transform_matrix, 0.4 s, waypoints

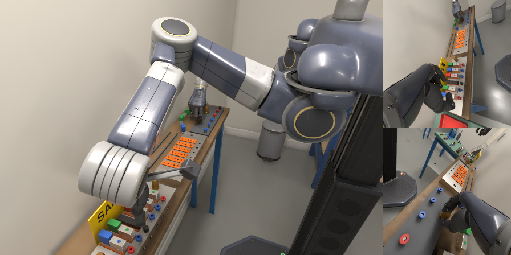R 468 -282 29, 0 0 -100, -9 100 0, 14, tips 15 32 124, 24 61 125, 7 62 125, -10 40 59, -21 40 53. L 368 396 177, 0 0 -100, -58 82 0, 18, tips 17 -23 106, 17 -70 107, 6 -44 74, -10 -40 66, -21 -39 60. Base. Camera 156 661 581, 30 -80 -52, -93 -36 2
right matrix: -0.996 -0.092 -0.005 0.468 -0.092 0.996 0.001 -0.282 0.005 0.002 -1.000 0.029; gripper: 0.014; thumb: 0.015 0.032 0.124; index: 0.024 0.061 0.125; middle: 0.007 0.062 0.125; ring: -0.010 0.040 0.059; little: -0.021 0.040 0.053
left matrix: -0.816 -0.578 0.000 0.368 -0.578 0.816 -0.004 0.396 0.002 -0.003 -1.000 0.177; gripper: 0.018; thumb: 0.017 -0.023 0.106; index: 0.017 -0.070 0.107; middle: 0.006 -0.044 0.074; ring: -0.010 -0.040 0.066; little: -0.021 -0.039 0.060
base: 0.000 0.000 0.000

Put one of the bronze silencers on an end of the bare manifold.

right matrix: -0.996 -0.087 0.003 0.463 -0.087 0.996 0.000 -0.241 -0.003 0.000 -1.000 0.069; gripper: 0.000; thumb: 0.016 0.042 0.121; index: 0.023 0.057 0.124; middle: 0.006 0.056 0.123; ring: -0.010 0.041 0.057; little: -0.021 0.041 0.051
left matrix: -0.823 -0.568 0.002 0.369 -0.568 0.823 -0.002 0.395 -0.001 -0.003 -1.000 0.178; gripper: 0.019; thumb: 0.017 -0.023 0.107; ring: -0.010 -0.040 0.065
